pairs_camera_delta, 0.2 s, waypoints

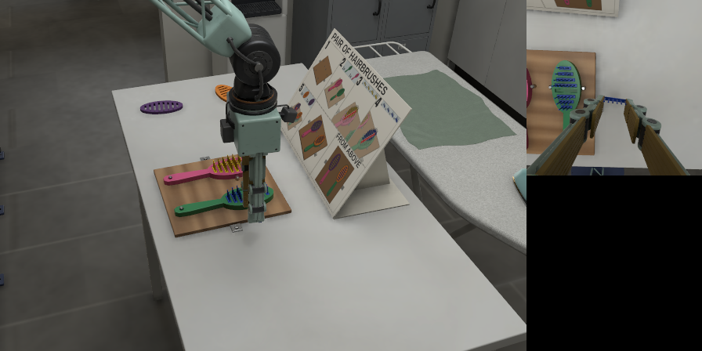R -21 60 1264, -1 80 59, 22 58 -78, 41. Base. Camera 1779, 1 -80 -60

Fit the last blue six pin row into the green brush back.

position x=-14 y=-31 z=+41 rotation rx=+0.7 ry=-3.0 rz=-1.7 grip=-10 | base forward=+0 left=+0 turn_left=+0.0
